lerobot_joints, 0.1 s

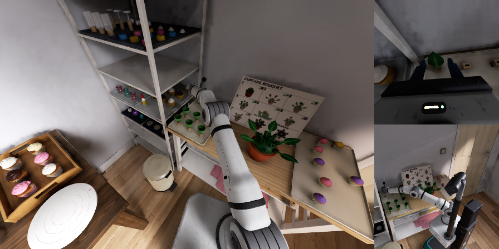R joints -31 67 45 -63 39 -91, 875 346 68, 81 -17 -56, -25 -97 -7, 56. Torso joints 390. Base. Camera -1 178 641, 64 23 -74, 34 -94 0
{"j1.pos": -31.2, "j2.pos": 67.4, "j3.pos": 44.9, "j4.pos": -63.0, "j5.pos": 39.3, "j6.pos": -91.0, "grip.pos": 51, "t1.pos": 390.5, "forward.pos": 0.0, "left.pos": 0.0, "turn_left.pos": 0.0}

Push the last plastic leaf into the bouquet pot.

{"j1.pos": -30.7, "j2.pos": 69.3, "j3.pos": 42.0, "j4.pos": -62.1, "j5.pos": 39.4, "j6.pos": -92.4, "grip.pos": 14, "t1.pos": 390.6, "forward.pos": 0.0, "left.pos": 0.0, "turn_left.pos": 0.0}
